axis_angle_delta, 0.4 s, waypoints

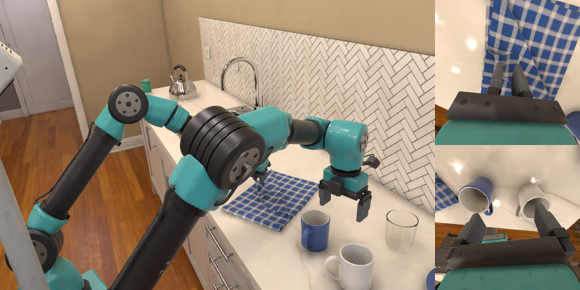R 639 -349 1086, 0 0 -100, 0 -100 0, 94. L 743 44 982, 42 9 -90, 20 -98 0, 19. Camera -72 -760 1639, 56 71 -42, 76 -65 -9

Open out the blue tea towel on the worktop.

right position: 0.0 0.0 0.0
left position: 4.5 -3.0 2.6; rotation: 0.19 0.97 -0.14 0.4; gripper: 3.9
